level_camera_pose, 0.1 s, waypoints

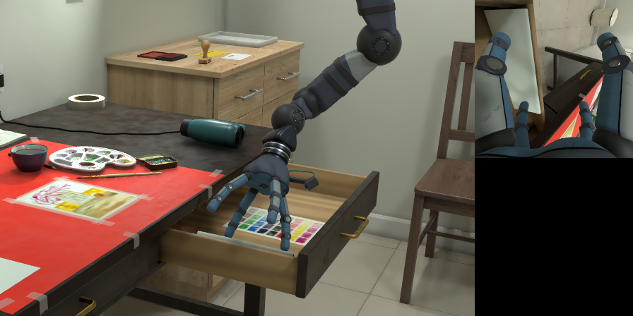R 46 546 1263, -30 69 -66, -84 -52 -15, 150, tips 0 -86 147, 86 0 147, 0 86 147, -86 1 147. Base. Camera 1290, 1 31 95, 100 -4 0
R511636566470569434416448485150t500500500i500500500m500500500r500500500 B500500500

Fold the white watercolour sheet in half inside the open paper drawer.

R511640575477583449411461476150
